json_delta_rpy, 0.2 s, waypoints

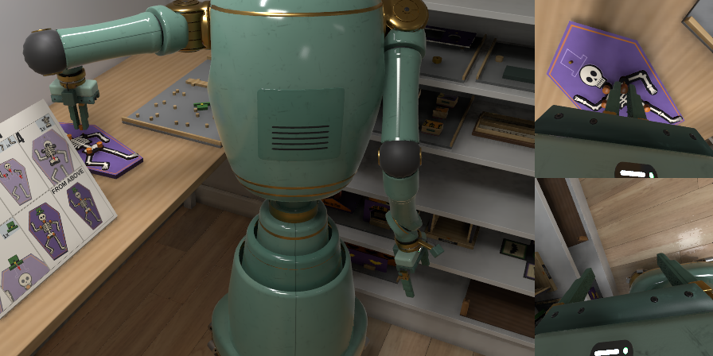R -29 -339 468, 0 -29 -96, -84 52 -16, 110. L 190 552 837, 0 0 -100, -15 -99 0, 13. Base. Camera -1276 98 1648, 83 -2 -56, -3 -100 0

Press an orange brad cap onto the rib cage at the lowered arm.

{"right": {"position": {"x": 0.1, "y": 0.0, "z": 0.1}}, "left": {"position": {"x": 0.5, "y": -0.2, "z": -5.0}, "rotation": {"roll": 0.1, "pitch": -0.1, "yaw": 0.0}, "grip": 0.00}, "base": {"forward": 0.1, "left": 0.1, "turn_left": 0.0}}
